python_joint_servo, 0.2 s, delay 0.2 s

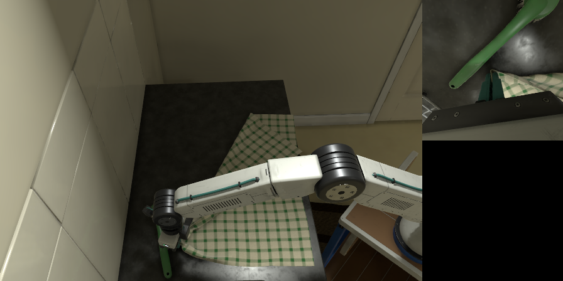R joints 44 54 60 0 67 -162, 794 -577 26, 0 0 -100, -88 -47 0, 3. Camera 1033 -153 1096, -44 -46 -77, -69 72 -3
arm.servo_j([0.774, 0.936, 1.042, -0.002, 1.166, -2.831])
arm.gripper.move(0.003)

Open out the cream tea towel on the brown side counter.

arm.servo_j([0.773, 0.937, 1.044, -0.002, 1.162, -2.831])
arm.gripper.move(0.000)
